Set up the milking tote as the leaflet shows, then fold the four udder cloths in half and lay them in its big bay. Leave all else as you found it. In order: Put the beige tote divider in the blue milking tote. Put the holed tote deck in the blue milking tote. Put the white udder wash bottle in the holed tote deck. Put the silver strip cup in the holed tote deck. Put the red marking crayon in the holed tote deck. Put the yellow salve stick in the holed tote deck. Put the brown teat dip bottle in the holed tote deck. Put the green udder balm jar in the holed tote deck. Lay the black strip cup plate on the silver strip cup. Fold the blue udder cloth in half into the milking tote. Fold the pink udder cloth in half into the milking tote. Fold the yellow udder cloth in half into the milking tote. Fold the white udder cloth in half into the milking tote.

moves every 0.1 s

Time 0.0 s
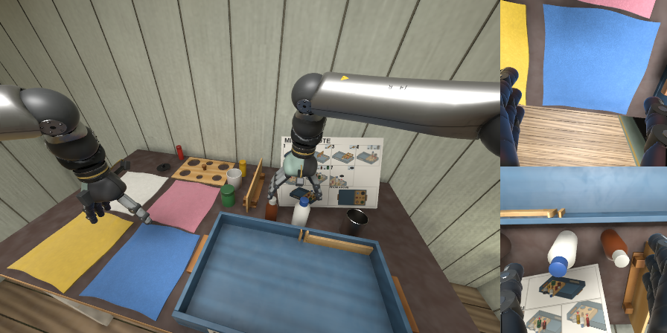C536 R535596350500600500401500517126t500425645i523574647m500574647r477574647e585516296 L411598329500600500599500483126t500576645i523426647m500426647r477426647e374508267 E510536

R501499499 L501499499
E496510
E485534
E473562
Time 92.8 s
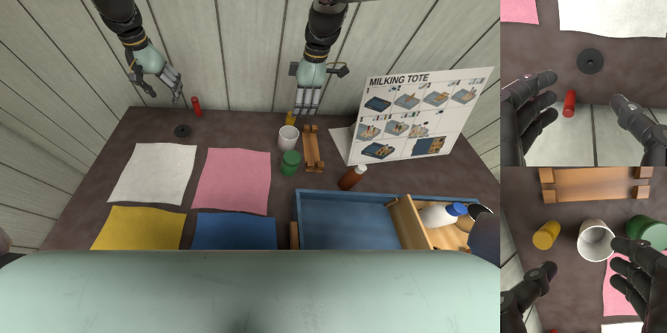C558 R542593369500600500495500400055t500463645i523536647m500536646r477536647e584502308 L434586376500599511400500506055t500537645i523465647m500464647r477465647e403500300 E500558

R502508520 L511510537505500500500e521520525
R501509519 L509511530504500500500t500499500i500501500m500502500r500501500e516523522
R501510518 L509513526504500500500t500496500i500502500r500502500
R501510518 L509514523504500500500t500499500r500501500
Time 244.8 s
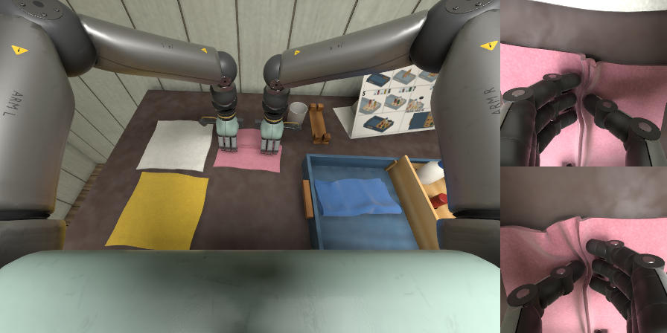C558 R519634358500600499491499400006t500492642i523511645m500516646r477512645e572525321 L482634361500600498509502600006t500509643i523488646m500485646r477487645e430526322 E500558

R500497499 L501497499
R499496499r500497499 L501496499
R499495499 L501495499
R499494498 L501494498
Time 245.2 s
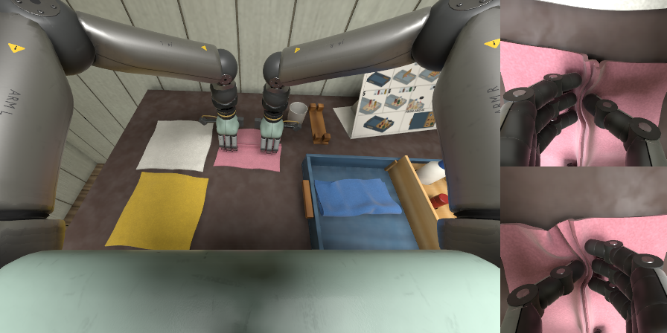C558 R519633358500600499491499400006t500492642i523510645m500516646r477511645e572524320 L483633361500600498509502600006t500509643i523489645m500485646r477488645e430526321 E500558

R499494498 L501494498m500506498
R499493499 L501493499e503495499
R499492500 L501493499
R500492500 L501492499
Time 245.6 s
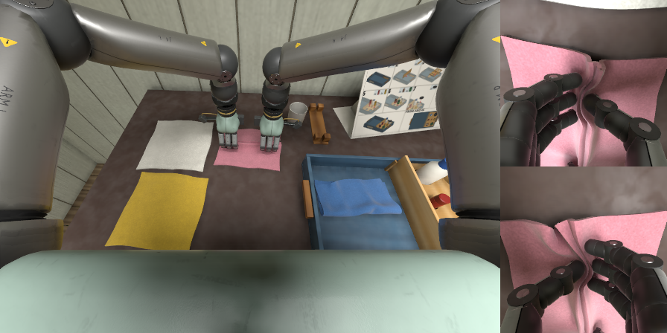C558 R519630358500600499491499400006t500492642i523510645m500516646r477510645e573522320 L483630361500600498509502600005t500509643i523489645m500485646r477488645e431523321 E500558

R499492499 L500492498
R499492499 L500492498
R499492499 L500491498
R499492500 L500490499
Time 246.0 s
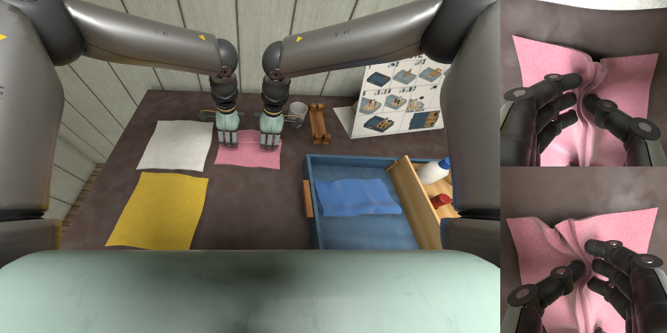C558 R518627358500600499491499400006t500492642i523510645m500516646r477510645e573521319 L483627360500600498509502600005t500509643i523489645m500485646r477488645e430521320 E500558

R500494499 L500493499r500502500
hold
hold
Lt500494498
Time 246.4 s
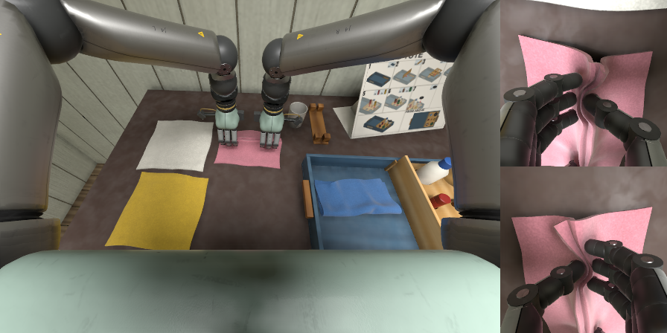C558 R518626358500600499491499400006t500492642i523510645m500516646r477510645e573520319 L483626360500600498509502600005t500509643i523489645m500485646r477489646e430521320 E500558

Li500502499r500502499
hold
Lr500503499
R500499499
R500495499 L500496499
R500491499 L500492499
R500486498 L500486499501500500500i500502500
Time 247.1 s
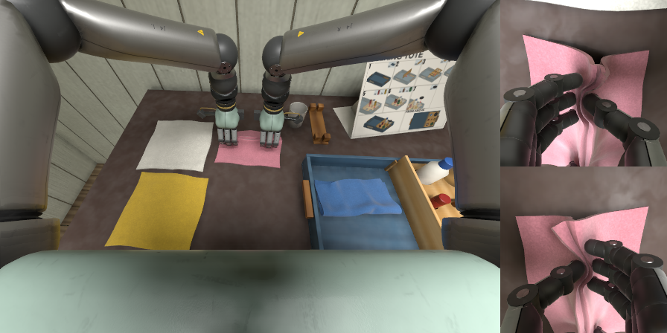C558 R518624358500600499491499400006t500492642i523510645m500516646r477510645e573519318 L483624360500600498509502600005t500508643i523490645m500485646r477489645e430520319 E500558

R500483498 L500482499
R500481498 L500480498
R500481498 L500481498
R501481498 L501481499
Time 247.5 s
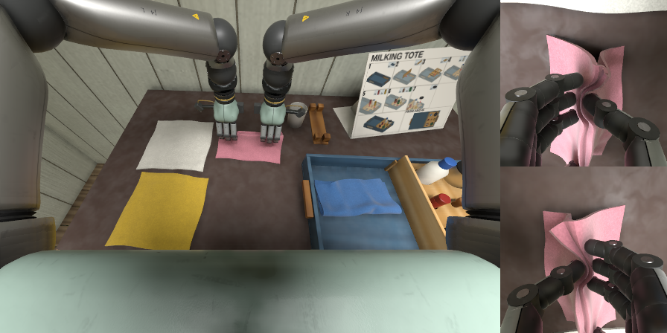C558 R518617358500600499491499400006t500492642i523510645m500516646r477509645e574515317 L483616360500600499509501600005t500508643i523490645m500485646r477489645e429515318 E500558

R501481499501500500500 L500481500501500499500
R500481499 L500481500
R499481498e497488495 L499481499
R499480499 L500482499t500494497
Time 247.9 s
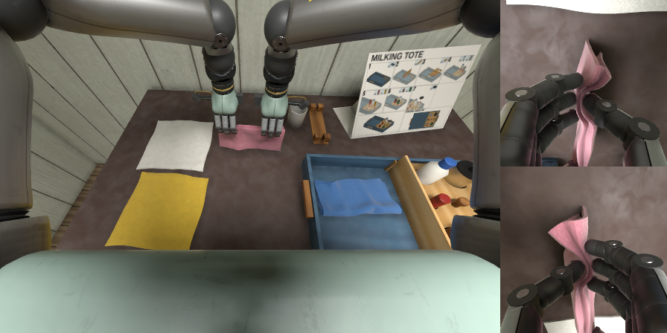C558 R518609357500600500491500400006t500492642i523510645m500516646r477509645e575510314 L483609361501600500509500600005t500508643i523490645m500485646r477489645e428511316 E500558

R500481500 L500481500501500500500
R500481502501500500500 L500481501502500500500e503488495
R501480503503500500500 L500481502503500500500
R501478503506499499500 L501480503506500500500
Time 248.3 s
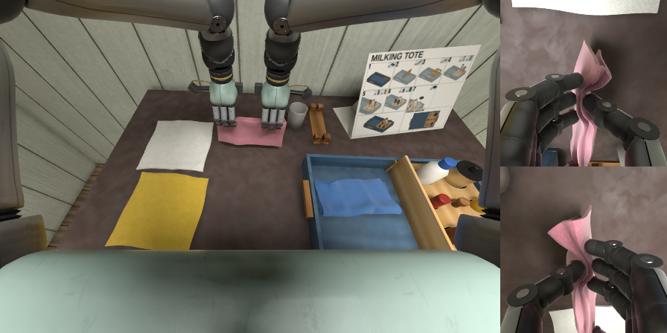C558 R518601359500600502491502400006t500492642i523510645m500516646r477509645e575505312 L483601362501600502509498600005t500508643i523490645m500485646r477489645e428506313 E500558

R501478504509499499500 L501479505508499500500
R500478506510499499500 L500478506509498499500
R500479508509499499500 L499479507509498499500
R500480509509498499500 L500480507509499499500
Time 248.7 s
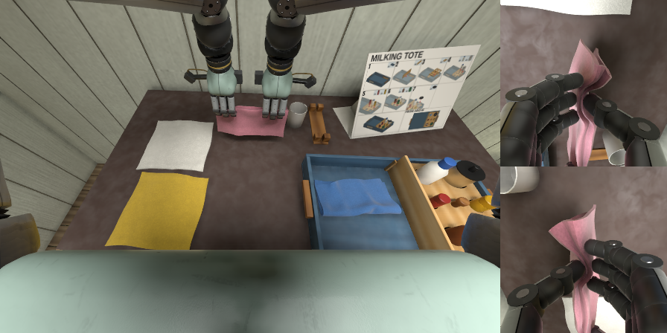C558 R519591362501599515492515401006t500492642i523510645m500515646r477509645e576500309 L483592365502599515507485599005t500509643i523491645m500485646r477489645e425501310 E500558

R501480509509498499500 L500481507509499500500
R501484507507499500500m500494499 L501485505508499500500
R501490504505500500500 L501490503505499500500
R501496501 L501495501m500506499
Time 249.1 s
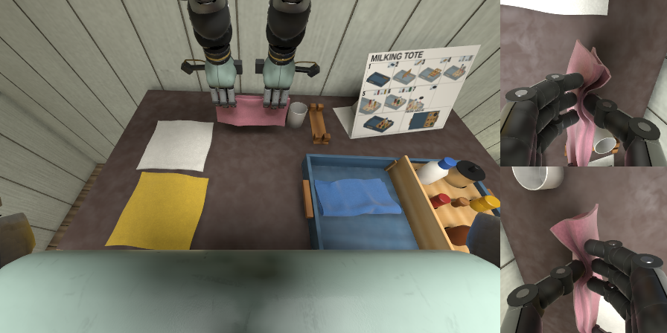C558 R519585366501597525494526403005t500492643i523510645m500515646r477509645e577496306 L484586368502597525506475597005t500509643i523491645m500486646r477490645e423499308 E500558

R500498500r500499500 L500498501501500500500
Ri500498500
Rm500494498
Rt500506498r500499500 Lt500493497
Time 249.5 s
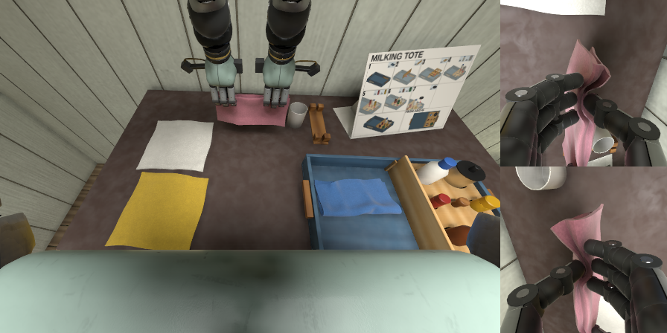C558 R519585366502597526494526404005t500492643i523509645m500515646r477509645e577496306 L484585368502597526506474596005t500509643i523491645m500486646r477490645e423498308 E500558

hold
Li500502499
Ri500498499m500493498
Rr500498499
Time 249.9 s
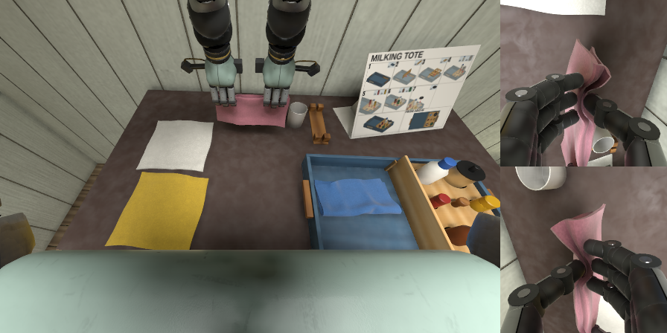C558 R519585366502597526494526404005t500492643i523509645m500515647r477509645e577496306 L484585368502597526506474596005t500509643i523491645m500486646r477490645e423498308 E500558

Rt500506497
Rr500498500
hold
hold
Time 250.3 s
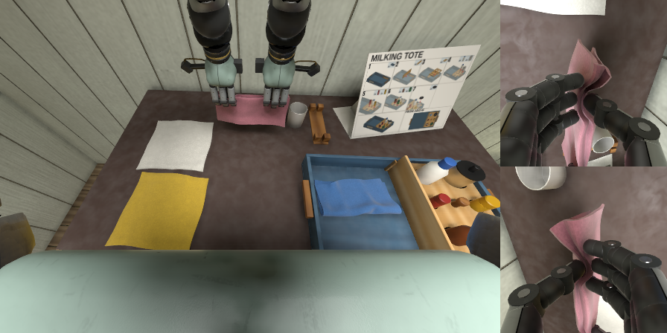C558 R519585366502597526494526404005t500492643i523509645m500515647r477508645e577496306 L484585368502597526506474596005t500509643i523491645m500486646r477490645e423498308 E500558

hold
hold
hold
hold
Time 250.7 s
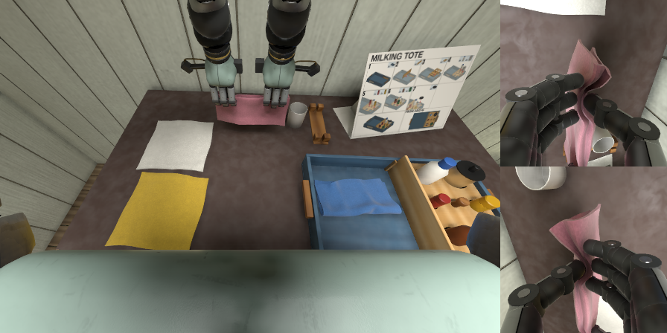C558 R519585366502597526494526404005t500492643i523509645m500515647r477508645e577496306 L484585368502597526506474596005t500509643i523491645m500486646r477490645e423498308 E500558

hold
hold
hold
hold
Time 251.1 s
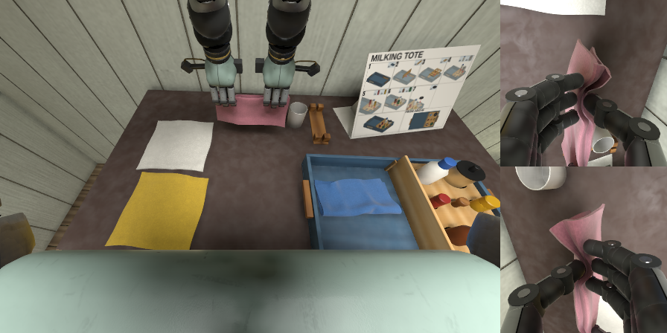C558 R519585366502597526494526404005t500492643i523509645m500515647r477508645e577496306 L484585368502597526506474596005t500509643i523491645m500486646r477490645e423498308 E500558

hold
hold
hold
hold
B499499500
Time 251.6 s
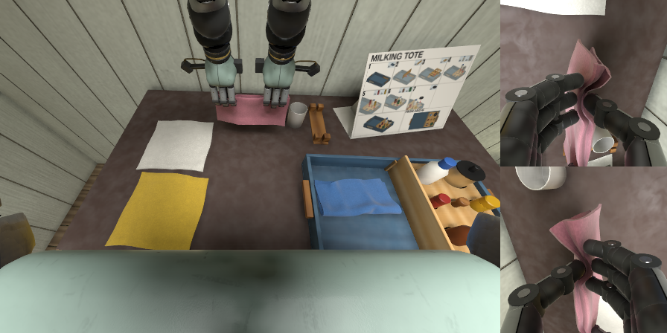C558 R519585366502597526494526404005t500492643i523509645m500515647r477508645e577496306 L484585368502597526506474596005t500509643i523491645m500486646r477490645e423498308 E500558

B497494500
B492487500
B487478500
B482470500
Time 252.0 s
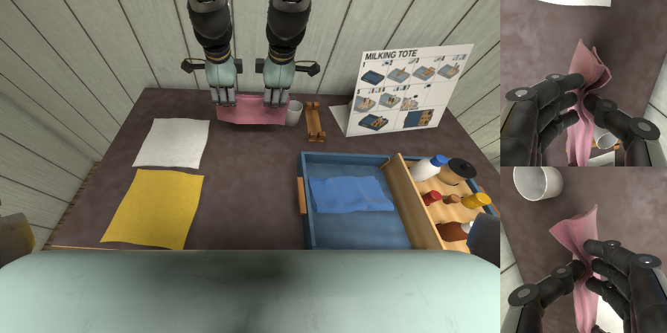C558 R519585365502597526494526404005t500492643i523509645m500515647r477508645e577496306 L484586368502597526506474596005t500509643i523491645m500486646r477490645e423498308 E500558

B477462500
B473456500
B470451500
B468448500
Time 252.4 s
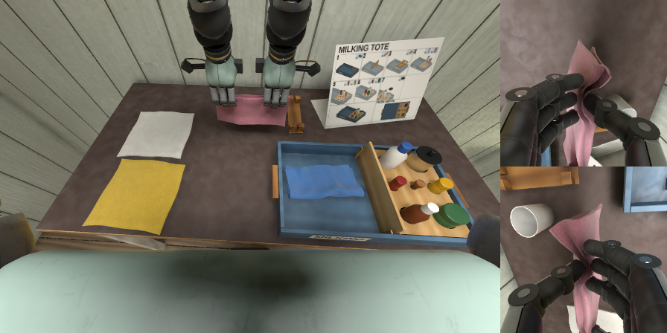C558 R519585366502597526494526404005t500492643i523509645m500515647r477508645e575496307 L484585368502596526506474596005t500509643i523491645m500486646r477490645e420498309 E500558

L500499499 B466445500
R500500499 B465442500
B466442500
B465442500
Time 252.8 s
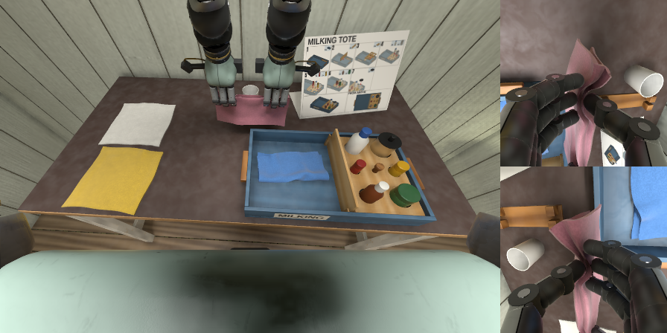C558 R519585366502597526494526404005t500492643i523509645m500515647r477508645e574496308 L484585368502596526506474596005t500509643i523491645m500486646r477490645e420498310 E500558

B466444500
B468448500
B471453500
B474458500
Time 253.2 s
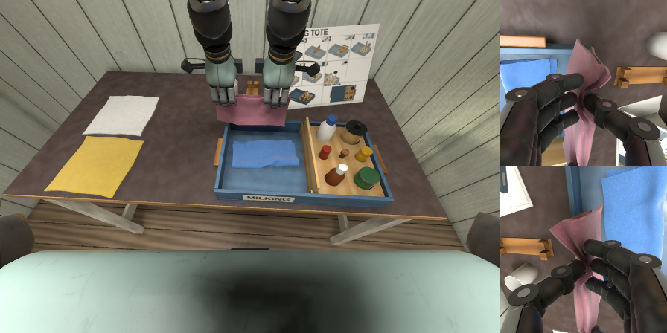C558 R519585366501597526494526404005t500492643i523509645m500515647r477508645e574496308 L483585368501596526506474596005t500509643i523491645m500486646r477490645e420498310 E500558

B478464500
L497500500500500499500 B482470501
L499499499 B488479500
B493487500
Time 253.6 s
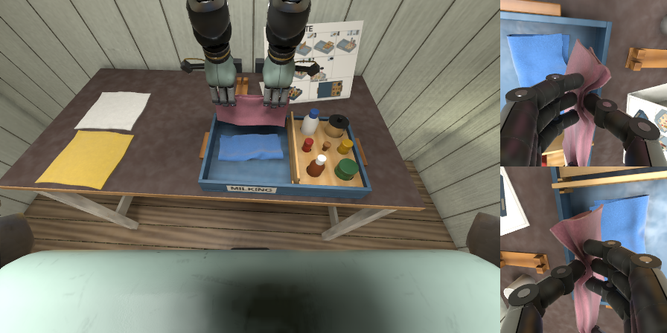C558 R519585366501597526494526404005t500492643i523509645m500515647r477508645e575496307 L483585369502596526506474596005t500509643i523491645m500486646r477490645e421499309 E500558

hold
hold
hold
hold
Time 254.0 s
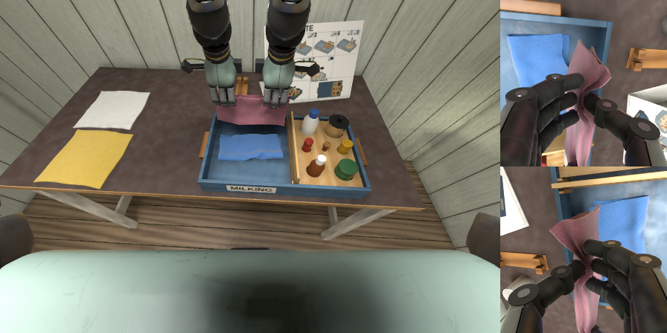C558 R519585366502597526494526404005t500492643i523509645m500515647r477508645e578496306 L484585368502597526506474596005t500509643i523491645m500486646r477490645e423499307 E500558

hold
hold
hold
hold
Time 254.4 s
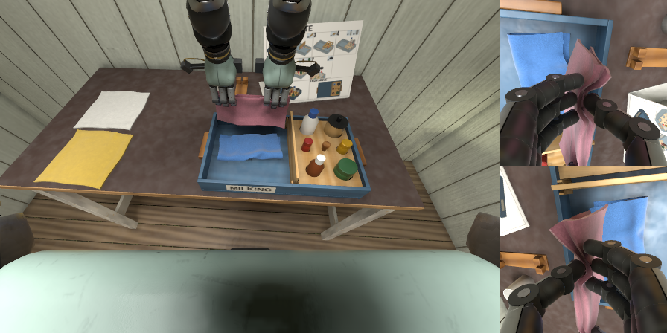C558 R519585366502597526494526404005t500492643i523509645m500515647r477508645e577496306 L484585368502596526506474596005t500509643i523491645m500486646r477490645e423498308 E500558

hold
hold
hold
hold
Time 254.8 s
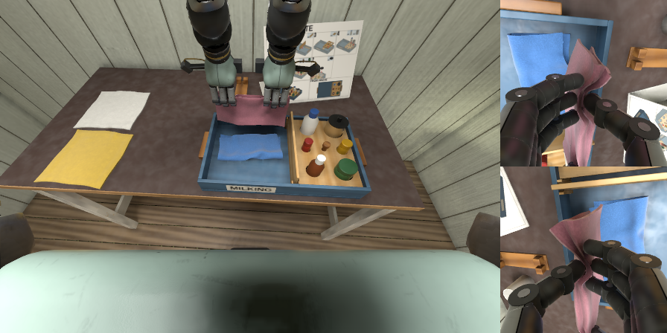C558 R519585366502597526494526404005t500492643i523509645m500515647r477508645e577496306 L484585368502596526506474596005t500509643i523491645m500486646r477490645e423498308 E500558

hold
hold
R500503501 L500502501
R500507503 L500507503
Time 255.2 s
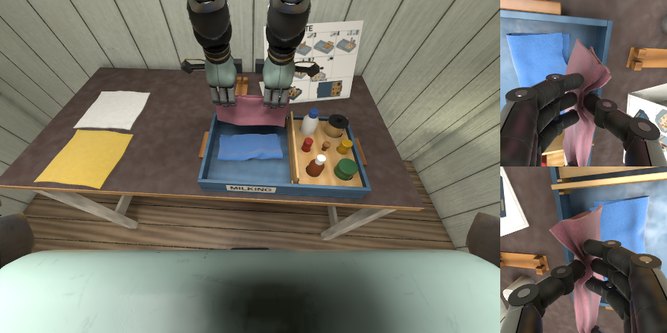C558 R519586367502597526494526404005t500492643i523509645m500515647r477508645e577497306 L484586369502596526506474596005t500509643i523491645m500486646r477490645e423499308 E500558

R501514506 L501514506
R502518509 L502518508
R502520511 L502519509
R502520510 L502519509
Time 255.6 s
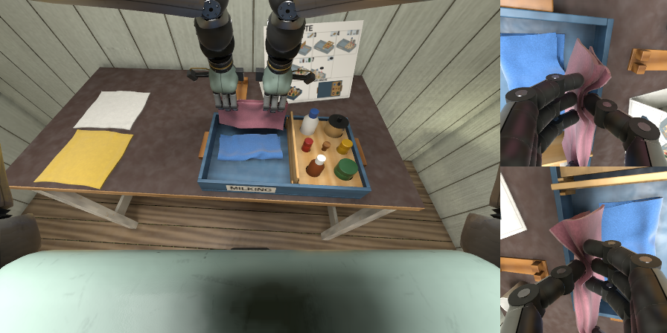C558 R520594371502597526494526404005t500492643i523509645m500515647r477508645e576501309 L484594373502597526506474596005t500509643i523491645m500486646r477490645e425503311 E500558

R502518509 L502518509
R502517509501500500500 L501517508501500500500
R501515508502500500500 L500514507
R501513507 L500513506502500500500
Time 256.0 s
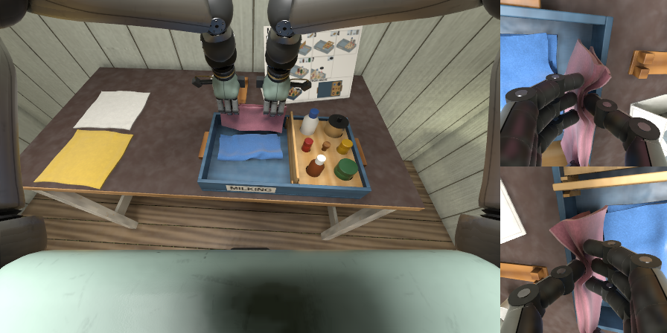C558 R520601375502596527494527404005t500492643i523509645m500515647r477508645e575506312 L485601377502596527506473596005t500509643i523491645m500486646r477490645e427508314 E500558

R500512506502500500500 L501512506
R500513505 L501512506502500500500
R500513503502499500500 L500512504502500500500
R500514500503500500500 L500513500503500500500
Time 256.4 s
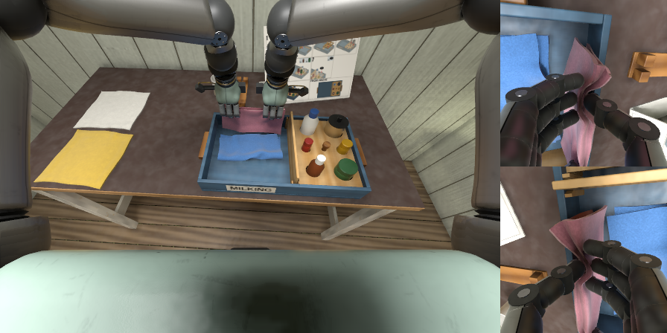C558 R520608377502596529495529405005t500492643i523509645m500515647r477508645e574510314 L485607379502596529506471595005t500509643i523491645m500486646r477490645e428511316 E500558

R499512493503500500500 L500512494503500500500
R499510488503500500500e502503501 L499510489503500499500
R499510486503500500500t500507497e502501500 L498510486503500499500
R500509486503500500500 L498509486503500500500e496502500
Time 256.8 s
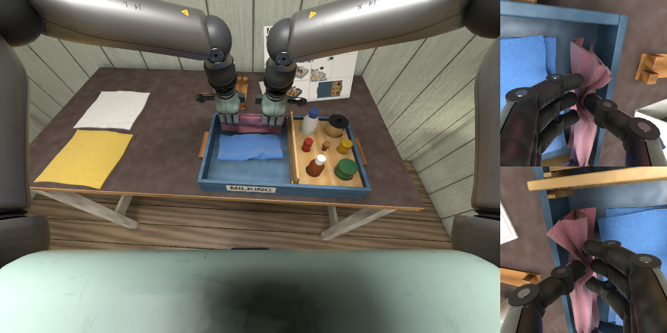C558 R520613373502594534494534406005t500492643i523509645m500515647r477507645e576511315 L485612375503594534506466594005t500509643i523491645m500486646r477490645e425513316 E500558

R500509486503500500500 L499510486503500500500e498501500
R500509485503500500500 L500509486503500500500
R499509485503500500500 L500509485503500500500
R499509485503500500500 L499509485
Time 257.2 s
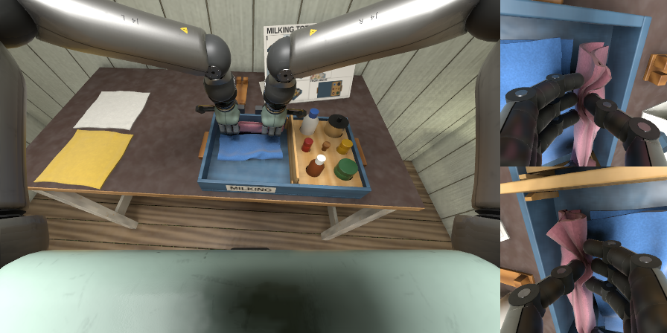C558 R520617367502593538495538408005t500492643i523509645m500515647r477507645e577512315 L485617369503593538506462592005t500509643i523491645m500486646r477490645e423514316 E500558

R498509485 L498509485502500500500
R498509485501500500500 L499508485502500500500
R498509484502500500500 L500509485502500500500
R498508484 L500509485502500500500
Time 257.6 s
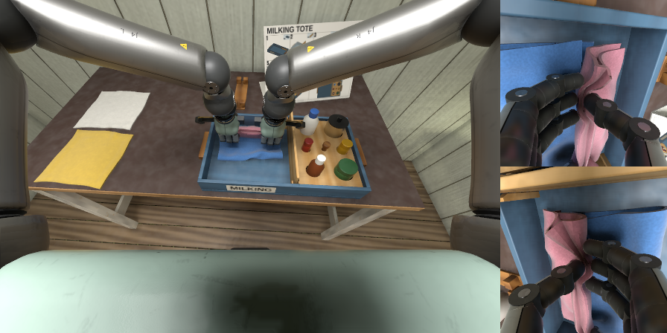C558 R519621361502592540495540409005t500492643i523509645m500515647r477507645e577513316 L484621363503592540506460591005t500509643i523491645m500486646r477490645e422515317 E500558

R499507485502500499500 L499508485502500500500
R500507486 L499507485
R500506489501500500500 L499505488501500500500
R500504493 L500503492
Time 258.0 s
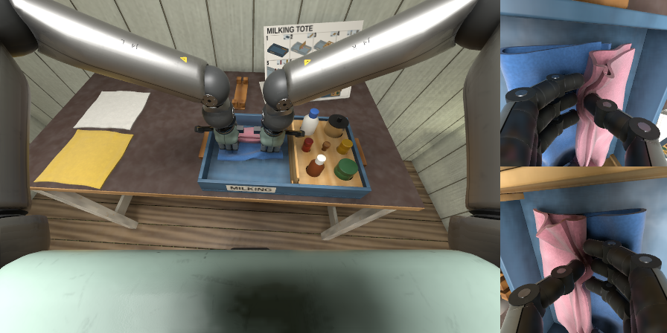C558 R519624356502591542495542409005t500492643i523509645m500515647r477507645e576515317 L484624358503591542506458591005t500509643i523491645m500486646r477490645e422517317 E500558

R500501495501500500500 L500501496
hold
R500499499
hold
L500499499501500500500
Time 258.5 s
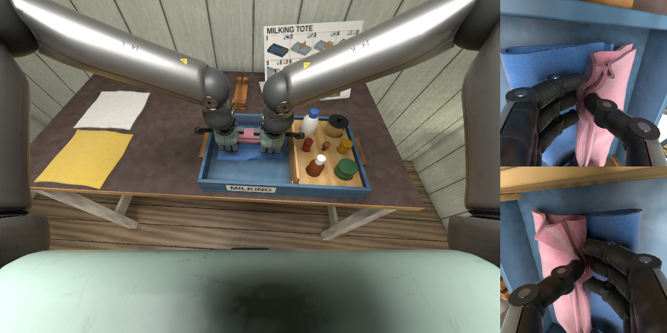C558 R519625355503590542495543410005t500492643i523509645m500515647r477507645e576515317 L484624358503591542506458591005t500509643i523491645m500486646r477490645e421517317 E500558

R500499498 L500499497
R500499497 L500500496501500500500
R500499494501500500500 L500500494502500499500
R500499492502500500500 L500501492502499499500
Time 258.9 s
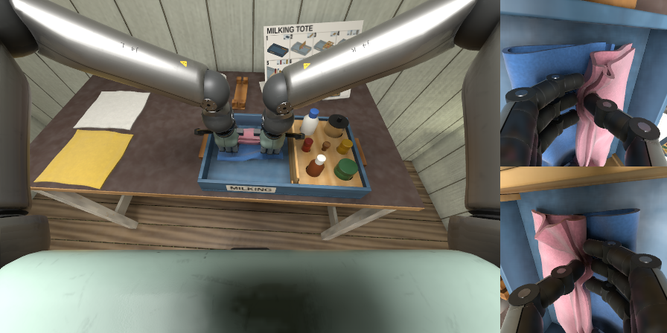C558 R519625354503590543495543410005t500492643i523509645m500515647r477507645e576515317 L484624356503590544506456590005t500509643i523491645m500486646r477490645e421517317 E500558

R500499492502500500500 L500501491502499500500
R500499494502500500500 L500500492502500500500
R500499495t500504498i500499500r500501500 L500499494t500493497i500501500
R500499496t500498500i500502501m500496499r500503501 Lt500494498
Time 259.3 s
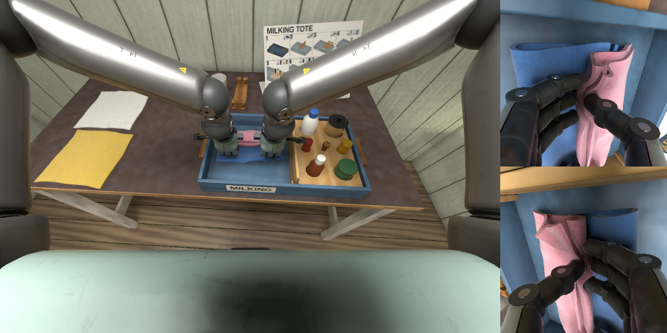C558 R519624352503589545495545411005t500492643i523509645m500515647r477508645e575515317 L484625354503589546505454589005t500509643i523491645m500486646r477490645e421517317 E500558

R500498497t500492501i500505501m500499500r500507501 L500498498t500497498i500499500m500504499r500501500
R500498497t500494501i500504501m500498500r500505501 L500498497t500502500i500497501m500502500r500498501
R499497497t500491501i500506501m500503500r500506501 L500497496t500509501i500492501m500497500r500493501
R499497496t500495501i500503501m500501500r500503501e497496499 L500497496t500506501i500496501m500500501r500497501
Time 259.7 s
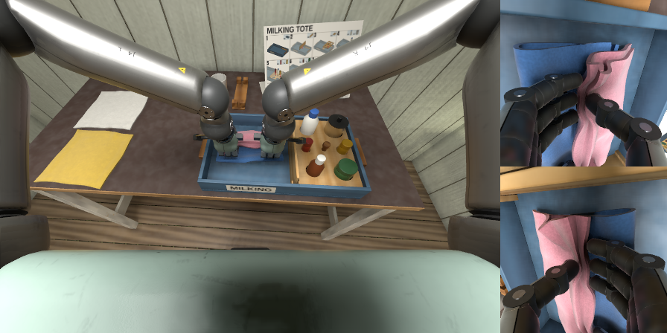C558 R519624351503589545495545411011t500485644i523513646m500514647r477513646e575514317 L484624353503589546505454589008t500512644i523488646m500486647r477488646e421517317 E500558

R500497495t500494500i500505500m500505500r500505500 L500496496t500509501i500494501m500496500r500495501
R500496495t500498500i500502500m500502500r500502500 L500496496t500503501i500498501m500499500r500498501
R501496496t500496500i500505500m500505500r500505500 L500497496t500505500i500495500m500495499r500495500e502496499
R501496496t500499500i500502500m500502500r500502500 L500496495t500501500i500498500m500498500r500498500
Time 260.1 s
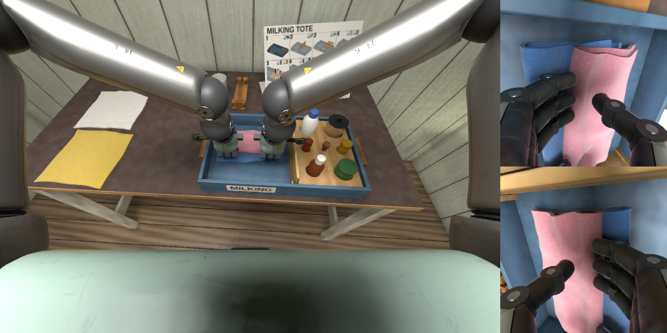C558 R519623350503589545495545411019t500481645i523517647m500518647r477517647e575512316 L484623352503589546505454589017t500519645i523483647m500483647r477483647e421515316 E500558

R500494493t500495500i500505500m500505500r500505500 L500493493t500504500i500496500m500495500r500496500
R500490490499500500500t500498500i500502500m500501500r500502500 L500491491499500500500t500501500i500499500m500499500r500499500
R500488489498500500500t500495500i500505500m500504500r500505500 L499489489498500500500t500505500i500496500m500496500r500495500
R500488490498500500500t500498500i500501500m500501500r500502500 L499489489498500500500t500501500i500499500m500499500r500499500
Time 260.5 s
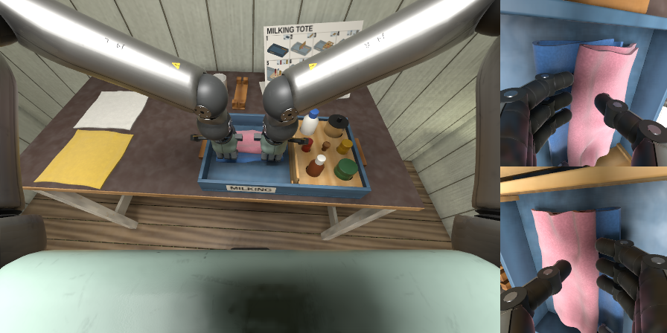C558 R519619346502590544495544410026t500477645i523521647m500521647r477521647e575510315 L483620348503590544505456589023t500521645i523480647m500480646r477480647e421512315 E500558

R500491492t500495500i500504500m500505500r500504500 L500491491t500504500i500496500m500496500r500496500
R500494495499500500500t500493500i500507500m500507500r500507500 L500494493499500500500t500507500i500493500m500493500r500494500
R500497497t500492500i500508500m500508500r500508500 L499496496t500510500i500490500m500490500r500490500
Rm500506500
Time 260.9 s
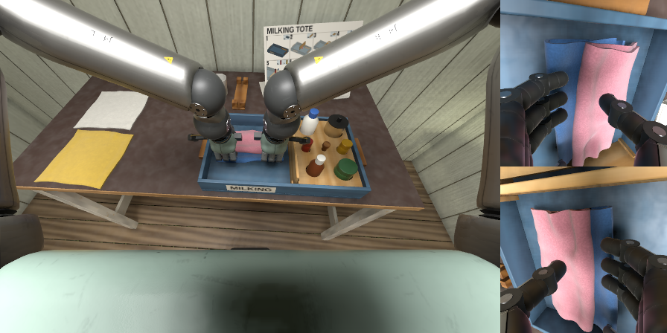C558 R518617344502591542495542410039t500471645i523528647m500527647r477528647e576508314 L483617345503590543505457590036t500527645i523474647m500473647r477474647e420510314 E500558

L500499499
R500499499
R500498499t500498500i500501500m500501500r500501500 L500499499499500501500
R500496500497500500500i500501500m500501500r500501500 L500496501497500501500t500502500i500499500m500499500r500499500
